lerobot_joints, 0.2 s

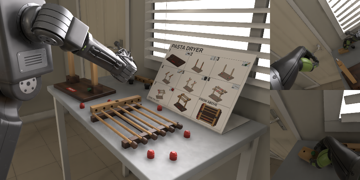R joints 53 18 -53 64 22 -42 93, 717 -85 63, 38 60 -70, 85 -53 0, 22, tips 15 21 124, 15 72 125, 6 44 74, -10 40 66, -21 39 59. L joints 86 70 -63 124 -115 59 -140, 501 221 337, 40 -14 -91, -85 31 -42, 0, tips 16 -44 124, 21 -52 126, 6 -45 63, -10 -43 56, -22 -42 51. Torso joints 470. Base. Camera -458 -723 401, 85 41 -33, 44 -90 0
{"right_j1.pos": 53.1, "right_j2.pos": 18.3, "right_j3.pos": -53.4, "right_j4.pos": 63.5, "right_j5.pos": 21.6, "right_j6.pos": -41.5, "right_j7.pos": 93.3, "right_grip.pos": 23, "right_thumb_x.pos": 15.0, "right_thumb_y.pos": 21.4, "right_thumb_z.pos": 124.2, "right_index_x.pos": 15.0, "right_index_y.pos": 72.5, "right_index_z.pos": 125.2, "right_middle_x.pos": 6.2, "right_middle_y.pos": 43.6, "right_middle_z.pos": 74.1, "right_ring_x.pos": -9.8, "right_ring_y.pos": 40.0, "right_ring_z.pos": 66.1, "right_little_x.pos": -21.0, "right_little_y.pos": 39.1, "right_little_z.pos": 59.4, "left_j1.pos": 86.1, "left_j2.pos": 69.6, "left_j3.pos": -63.2, "left_j4.pos": 123.9, "left_j5.pos": -115.1, "left_j6.pos": 59.3, "left_j7.pos": -140.1, "left_grip.pos": 0, "left_thumb_x.pos": 16.3, "left_thumb_y.pos": -44.2, "left_thumb_z.pos": 124.3, "left_index_x.pos": 21.4, "left_index_y.pos": -52.3, "left_index_z.pos": 125.6, "left_middle_x.pos": 6.1, "left_middle_y.pos": -44.7, "left_middle_z.pos": 63.0, "left_ring_x.pos": -10.0, "left_ring_y.pos": -43.4, "left_ring_z.pos": 55.7, "left_little_x.pos": -21.8, "left_little_y.pos": -41.8, "left_little_z.pos": 51.0, "t1.pos": 469.6, "forward.pos": 0.0, "left.pos": 0.0, "turn_left.pos": 0.0}

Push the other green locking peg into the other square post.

{"right_j1.pos": 53.1, "right_j2.pos": 18.3, "right_j3.pos": -53.4, "right_j4.pos": 63.5, "right_j5.pos": 21.6, "right_j6.pos": -41.6, "right_j7.pos": 93.3, "right_grip.pos": 5, "right_thumb_x.pos": 15.0, "right_thumb_y.pos": 33.4, "right_thumb_z.pos": 124.2, "right_index_x.pos": 15.0, "right_index_y.pos": 61.5, "right_index_z.pos": 125.2, "right_middle_x.pos": 6.1, "right_middle_y.pos": 43.8, "right_middle_z.pos": 74.2, "right_ring_x.pos": -9.8, "right_ring_y.pos": 39.9, "right_ring_z.pos": 66.1, "right_little_x.pos": -21.6, "right_little_y.pos": 38.8, "right_little_z.pos": 59.5, "left_j1.pos": 86.1, "left_j2.pos": 69.6, "left_j3.pos": -63.2, "left_j4.pos": 123.9, "left_j5.pos": -115.1, "left_j6.pos": 59.3, "left_j7.pos": -140.1, "left_grip.pos": 0, "left_thumb_x.pos": 17.0, "left_thumb_y.pos": -61.3, "left_thumb_z.pos": 116.9, "left_index_x.pos": 19.4, "left_index_y.pos": -35.9, "left_index_z.pos": 117.8, "left_middle_x.pos": 6.1, "left_middle_y.pos": -44.4, "left_middle_z.pos": 63.2, "left_ring_x.pos": -10.2, "left_ring_y.pos": -43.1, "left_ring_z.pos": 55.6, "left_little_x.pos": -21.3, "left_little_y.pos": -41.2, "left_little_z.pos": 51.4, "t1.pos": 469.7, "forward.pos": 0.0, "left.pos": 0.0, "turn_left.pos": 0.0}
